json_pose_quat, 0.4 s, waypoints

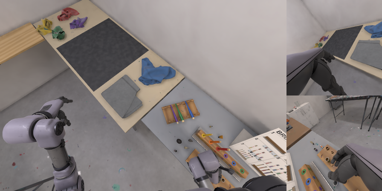R -32 -400 909, -7 -75 -65, -79 44 -42, 24, tips 15 27 125, 22 66 125, 5 67 125, -11 40 66, -27 38 59. L 440 311 1122, 0 0 -100, -100 0 0, 96, tips 15 12 123, 26 -105 124, 5 -106 125, -16 -106 122, -40 -102 103. Base. Head -14 68. Camera 216 -13 1685, 37 -9 -93, -23 -97 0
{"right": {"position": [-0.032, -0.400, 0.909], "rotation": [0.214, 0.387, -0.822, 0.358], "gripper": 0.024, "thumb": [0.015, 0.027, 0.125], "index": [0.022, 0.066, 0.125], "middle": [0.005, 0.067, 0.125], "ring": [-0.011, 0.040, 0.066], "little": [-0.027, 0.038, 0.059]}, "left": {"position": [0.440, 0.311, 1.122], "rotation": [0.000, -0.707, 0.707, 0.000], "gripper": 0.096, "thumb": [0.015, 0.012, 0.123], "index": [0.026, -0.105, 0.124], "middle": [0.005, -0.106, 0.125], "ring": [-0.016, -0.106, 0.122], "little": [-0.040, -0.102, 0.103]}, "base": [0.000, 0.000, 0.000], "head": [-0.236, 1.182]}

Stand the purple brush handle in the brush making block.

{"right": {"position": [0.081, -0.360, 0.890], "rotation": [0.138, 0.255, -0.929, 0.230], "index": [0.022, 0.067, 0.125], "little": [-0.027, 0.037, 0.058]}}
